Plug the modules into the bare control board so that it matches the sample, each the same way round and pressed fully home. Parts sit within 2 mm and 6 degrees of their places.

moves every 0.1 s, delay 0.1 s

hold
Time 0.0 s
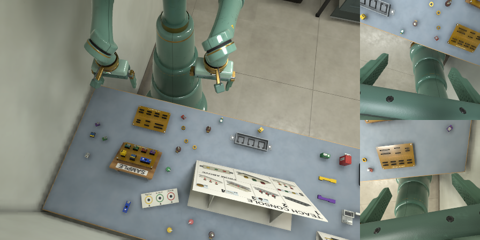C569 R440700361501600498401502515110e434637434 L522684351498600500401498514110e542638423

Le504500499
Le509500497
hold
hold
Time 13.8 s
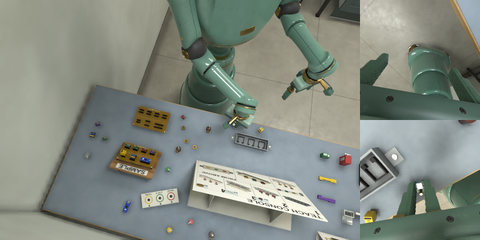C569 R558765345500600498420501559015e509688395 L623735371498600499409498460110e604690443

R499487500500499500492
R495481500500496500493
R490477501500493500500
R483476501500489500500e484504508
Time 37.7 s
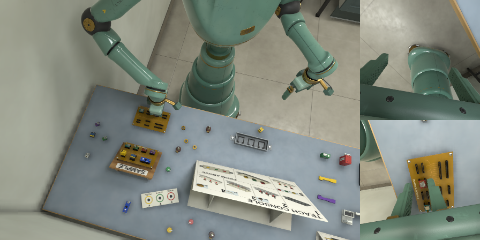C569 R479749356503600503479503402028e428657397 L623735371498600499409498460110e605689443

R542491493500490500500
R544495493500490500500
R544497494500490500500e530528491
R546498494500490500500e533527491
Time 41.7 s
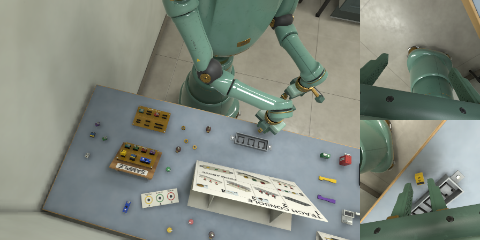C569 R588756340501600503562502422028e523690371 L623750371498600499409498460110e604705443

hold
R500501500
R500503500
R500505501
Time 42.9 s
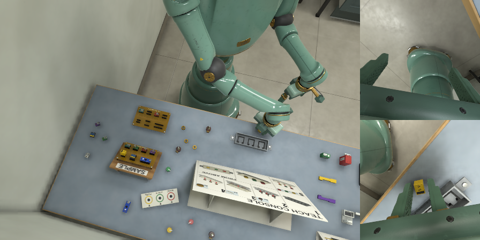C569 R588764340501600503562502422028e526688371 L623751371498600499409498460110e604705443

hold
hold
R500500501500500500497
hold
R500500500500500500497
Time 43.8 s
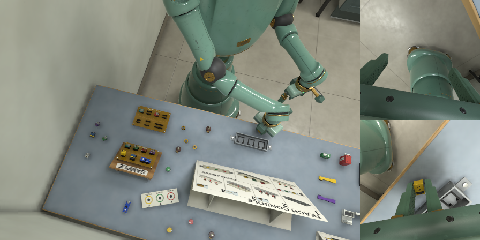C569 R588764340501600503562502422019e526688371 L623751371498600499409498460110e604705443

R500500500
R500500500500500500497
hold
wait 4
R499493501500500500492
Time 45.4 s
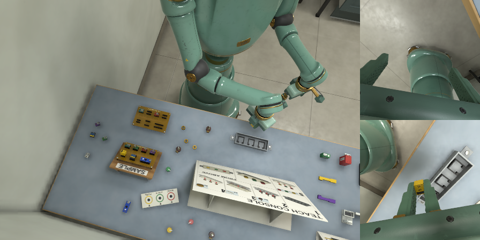C569 R574749342502600502553501415015e510697376 L623751371498600499409498460110e605705443

R452499502501509501500
R454500502501509501500
R455501502500510501500
R455502503500510500500
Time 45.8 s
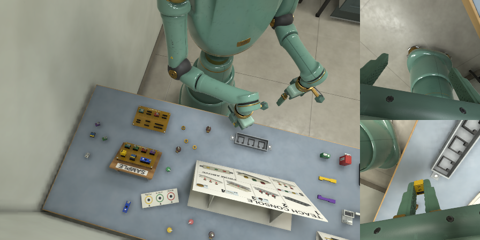C569 R555748343502600502541501409015e494702382 L623751371498600499409498460110e605705443

R454503504501509500500
R453502503501509501500
R453501503500509501500e466497516
R453501503500509500500e465495517
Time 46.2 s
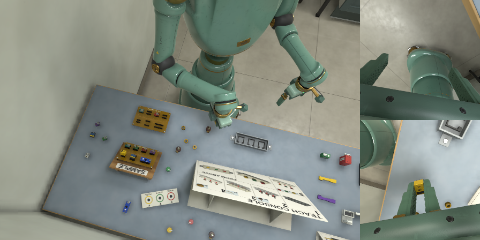C569 R535749344502600502528502404015e478703388 L623751371498600499409498460110e605705443

R452501503500509500500e464493516
R452502503500509501500
R454502504501509501500
R455501505501509500500
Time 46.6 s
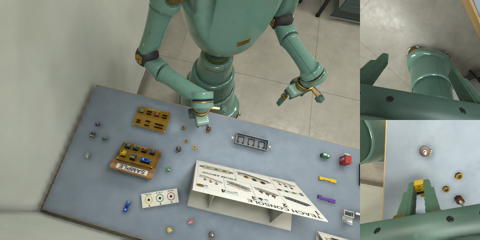C569 R515750345502600502515501401015e463700396 L623751371498600499409498460110e605705443

R453500505500509500500e469486519
R452500504500509500500e471485520
R452501504500509500500e474484519
R453501504500509501500e476483519
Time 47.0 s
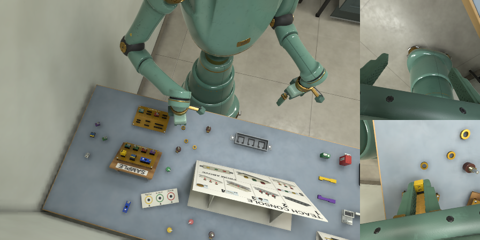C569 R495750346503600502502502400015e449694403 L623751371498600499409498460110e604705443

R454501504500509501500e479484518
R455501503500509500500e483485517
R455502502500509500500e486487515
R455504502500509501500e489489515
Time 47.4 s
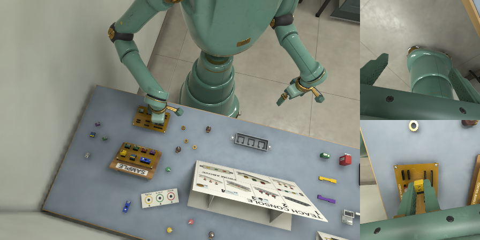C569 R475750348503600502488502401015e440687411 L623751371498600499409498460110e605705443

R456506503500508501500e492491514
R462510504500506501500
R469514503500505501500
R479513502500504500500
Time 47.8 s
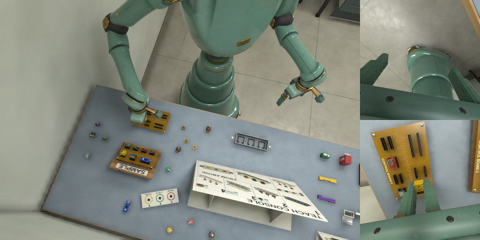C569 R457753349503600502477502403015e436683417 L623751371498600499409498460110e604705443

R488510502
R495505501
hold
hold
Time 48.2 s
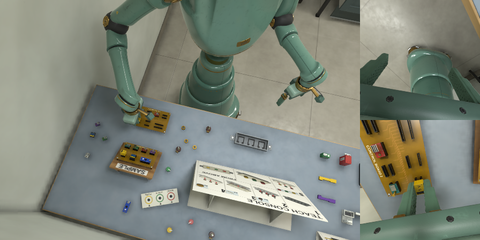C569 R451758349503600502473502404015e437683418 L623751371498600499409498460110e604705443

R501500500
hold
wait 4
R499501502
R498502503499500501500
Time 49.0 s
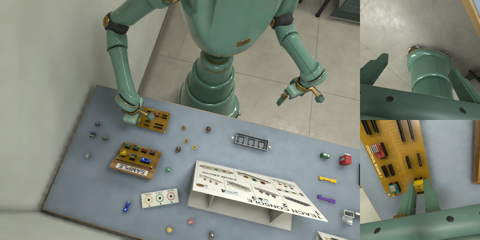C569 R451758349503600501473502404015e437683418 L623751371498600499409498460110e604705443

hold
R500501502
R500501501
R500501501
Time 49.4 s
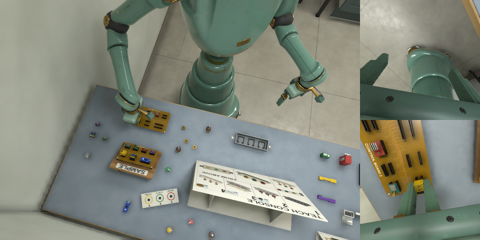C569 R450759350502600501473501404015e437683419 L623751371498600499409498460110e604705443

R499501500
R499502500
hold
R500500500
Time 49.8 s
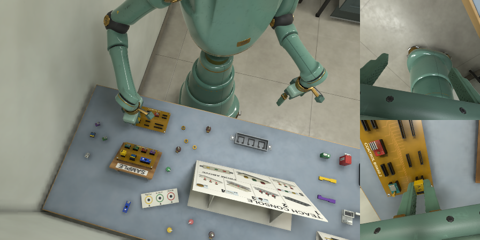C569 R450759350502600501473501404015e437683419 L623751371498600499409498460110e604705443

hold
hold
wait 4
R501499500500501499500
hold
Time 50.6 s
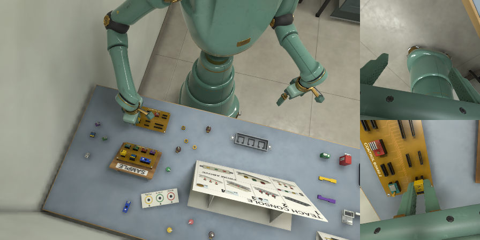C569 R450759350502600501473501404015e437683419 L623751371498600499409498460110e604705443

R501500501
hold
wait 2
R501500500501500500500
hold
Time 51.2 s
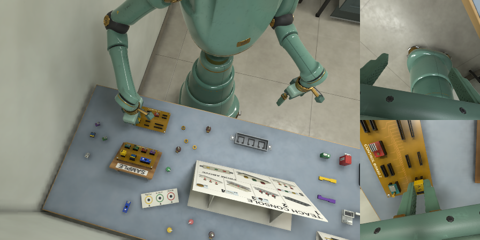C569 R450759350503600500472501404015e437683419 L623751371498600499409498460110e604705443

R500500501501499500500
R500500501
R500501501
R500502501
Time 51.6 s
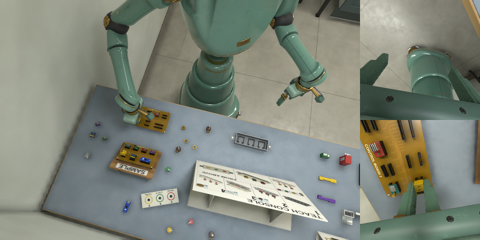C569 R451759350503600501473502404015e437683418 L623751371498600499409498460110e604705443

R500502501
R501502501
R500500500
hold
hold
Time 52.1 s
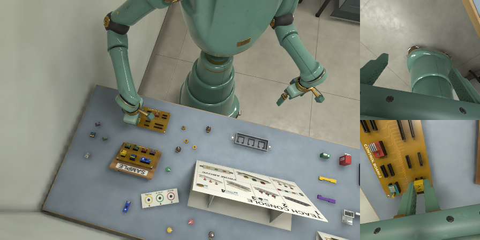C569 R451759350502600502473502404015e437683418 L623751371498600499409498460110e604705443

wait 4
R501501501
R501504501
R501507501
hold
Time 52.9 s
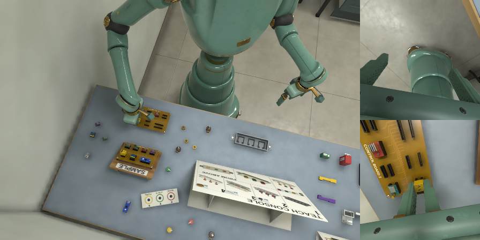C569 R451760350502600501473502404015e437683418 L623751371498600499409498460110e604705443

R500505501
R500504501
R500505501
R500506501
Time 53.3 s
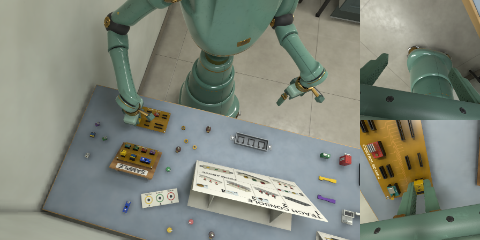C569 R451761350503600501473502404015e437683418 L623751371498600499409498460110e604705443

hold
hold
R500507501
hold
hold
R501506501
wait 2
R501505501
R501504501
R501503501
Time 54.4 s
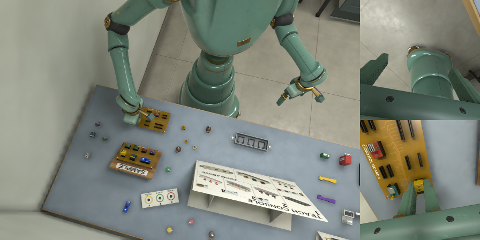C569 R451761350502600501473502404015e437684418 L623751371498600499409498460110e605705443

R501502501
R501501501
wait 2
R501500501
R501499501
hold
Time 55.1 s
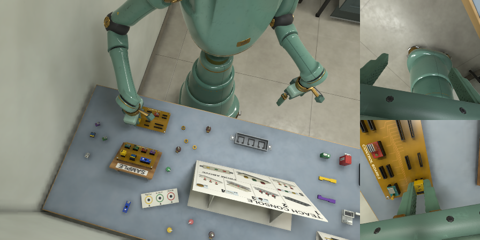C569 R451761350503600501473502404015e437683418 L623751371498600499409498460110e604705443

hold
R501499501501500499514
hold
R501499501500500500500
R500499500
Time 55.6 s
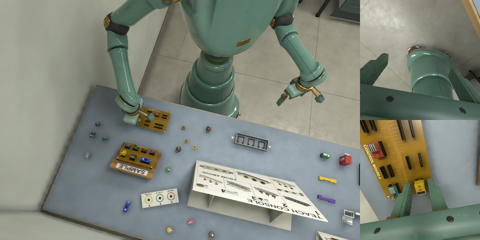C569 R451760350503600502473503404029e437683418 L623751371498600499409498460110e604705443

hold
hold
R500500500
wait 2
R500494500
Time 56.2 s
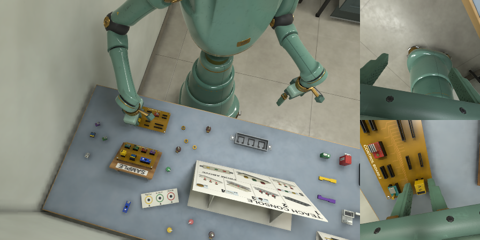C569 R451760350503600502473503404029e437683418 L623751371498600499409498460110e604705443

R500488499500501500500
R499482499500504500500
R498480499500507500500
R496483498500512500500
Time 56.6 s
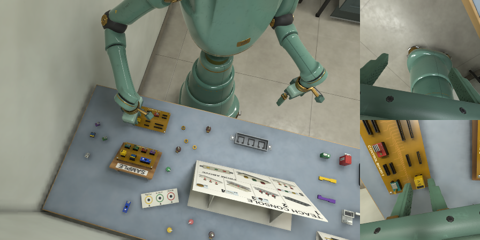C569 R451755349503600502469502405029e435681418 L623751371498600499409498460110e604705443

R493489497501516500500
R491494496501517500500e501502498
R490496495500518500500
R490498495500519500500
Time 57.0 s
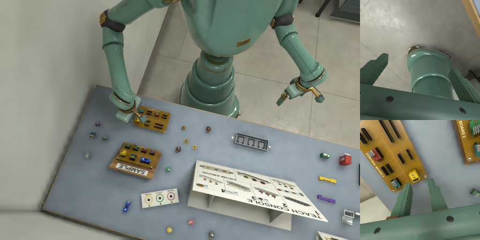C569 R447750348503600501448503414029e434680418 L623751371498600499409498460110e604705443

R489499494500519500500
R489500494500518500500
R489501495500518500500
R489501495500518500500
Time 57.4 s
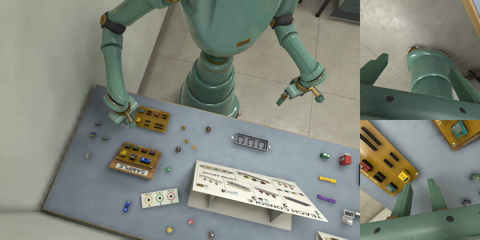C569 R443750345504600500427503432029e434681416 L623751371498600499409498460110e604705443

R490501495500518501500e504505496
R490500494500519501500e505505495
R491500494500519500500
R491501495500518500500
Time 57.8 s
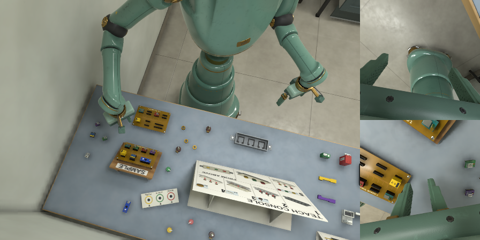C569 R438751342503600500411503455029e436682414 L623751371498600499409498460110e604705443

R491501495500518500500
R490500495500518500500
R490500494500518501500
R490500494500519501500
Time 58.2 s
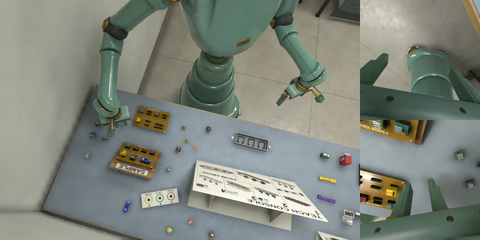C569 R433751339503600499402503481029e436683412 L623751371498600499409498460110e605705443

R490500494500519500500
R490500494500518500500
R490500494500518500500e503504493
R490499494500518501500e504504493
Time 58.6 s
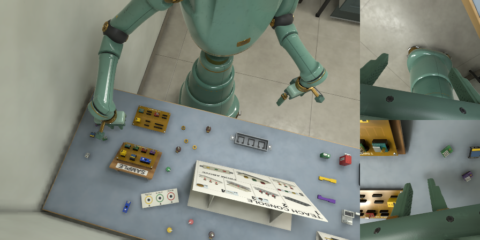C569 R429751336503600498400503508029e437683409 L623751371498600499409498460110e605705443

R490499494500518501500
R490500495500518500500
R490500496500519500500
R490500496500519501500
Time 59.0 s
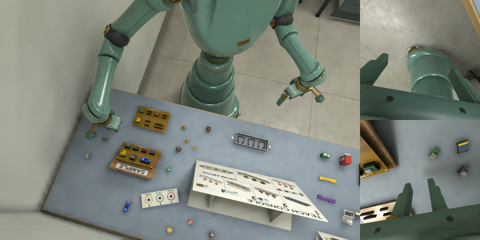C569 R424751334502600498407503535029e438685406 L623751371498600499409498460110e605705443

R490500495500518501500
R490501495500518500500
R490501494500518500500
R491501494500518500500
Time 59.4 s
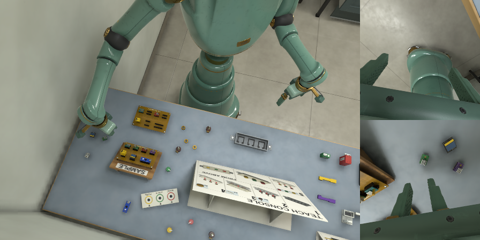C569 R419752332501600498420502560029e438685403 L623751371498600499409498460110e605705443

R491502495500518501500
R491504495500518501500
R491507495500518501500
R491511496499518500500
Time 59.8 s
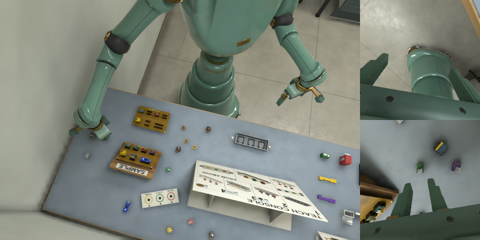C569 R414753330500600498439501579029e439685399 L623751371498600499409498460110e605705443

R492513497499516500500
R495511498500511501500
R497507499500507501500
R499503500
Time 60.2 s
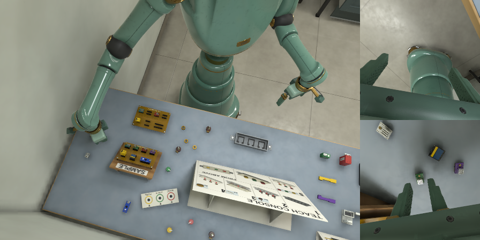C569 R411758329499600498456501590029e441686395 L623751371498600499409498460110e605705443

hold
hold
hold
R500501500500501500500
R500503500
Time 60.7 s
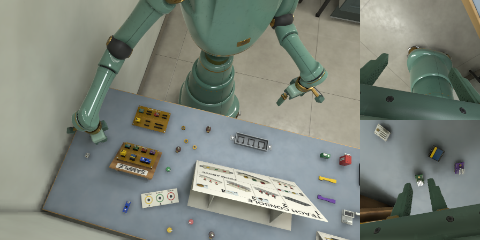C569 R411759329499600498458502591029e441686394 L623751371498600499409498460110e605705443

R500506500500502500500
R500509501
R500510500500501500500
R500510500500501500500
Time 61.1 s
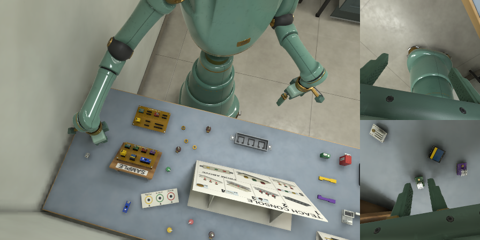C569 R411762329499600498460501592029e442686393 L623751371498600499409498460110e605705443

R500507500
R500504501
hold
R500500500
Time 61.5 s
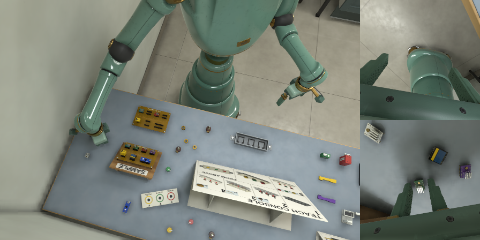C569 R411765329499600498461501592029e443687392 L623751371498600499409498460110e605705443

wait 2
R500500500500500500497
hold
R500499500500500500497
hold
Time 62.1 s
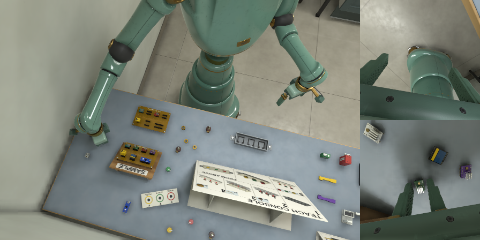C569 R411765329499600498461501592023e443687391 L623751371498600499409498460110e605705443

R500499501500500500497
R500500501
R500500500500500500497
hold
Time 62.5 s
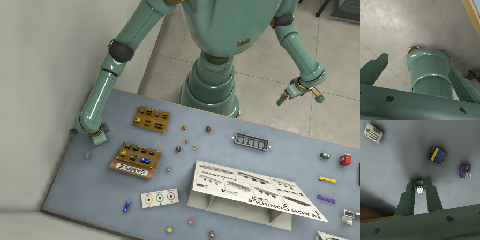C569 R411765329499600498461501592017e443687392 L623751371498600499409498460110e605705443

R500499500500500500497
hold
R500500501500500500497
hold
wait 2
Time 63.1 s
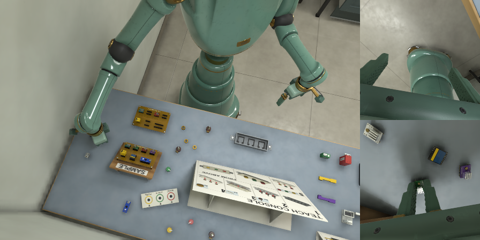C569 R411765329499600498461501592015e443687392 L623751371498600499409498460110e605705443

R500495500500500500490
R501488500499499500500
R503480502499495500500
R505474503500491500500
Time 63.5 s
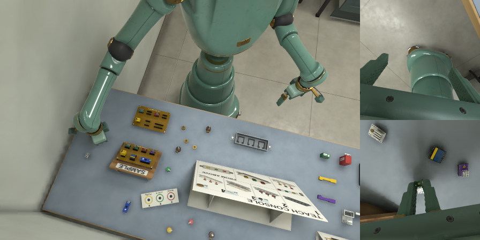C569 R411762329499600497460502591015e442686393 L623751371498600500409498460110e605705443

R506474504501487500500
R508478505501484499500
R510486507500482499500e497500512
R511493508500481499500e500502512
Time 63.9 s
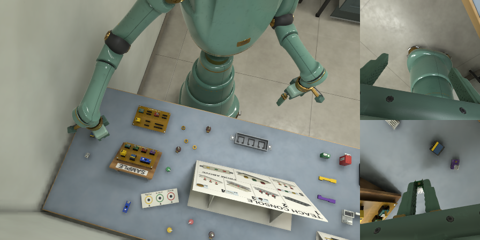C569 R415752330499600497442502581015e439685399 L623751371498600500409498460110e605705443

R513498508500481499500
R514499508500480500500
R515500508500480500500
R515500508500481499500
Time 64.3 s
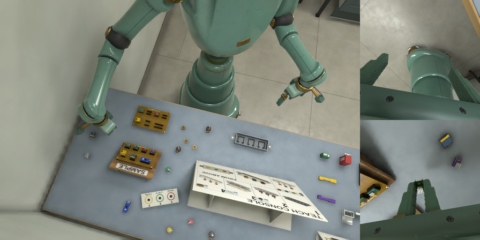C569 R421751333500600497421502561015e439686404 L623751371498600499409498460110e604705443

R514500509500482499500
R514500510500481500500
R514499510501481500500
R514499509501481500500
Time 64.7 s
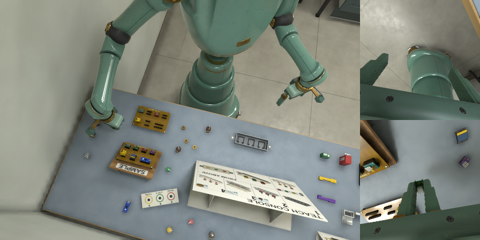C569 R427751337501600497407502537015e438685409 L623751371498600499409498460110e604705443

R514499508500481499500
R514500509500481499500
R515500509500481499500e502501509
R515501510500481500500
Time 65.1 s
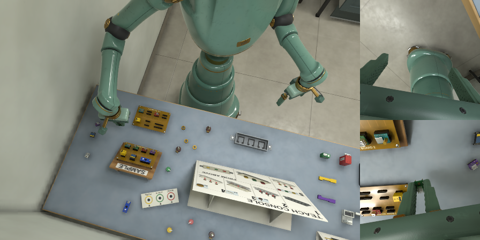C569 R434750341503600498400503509015e438684413 L623751371498600499409498460110e604705443

R515501510500481500500
R514500510500481500500
R514499510500481499500
R514499509500482499500
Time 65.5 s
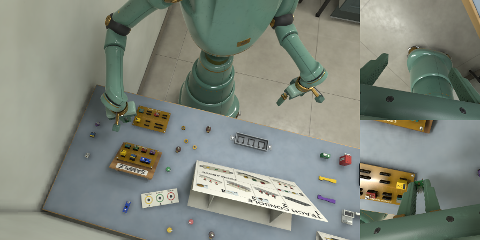C569 R441751345503600499402503480015e438684418 L623751371498600499409498460110e605705443

R514499508501482500500
R515500508501481500500
R514500508500481499500e501499506
R514499509500481499500e501500507
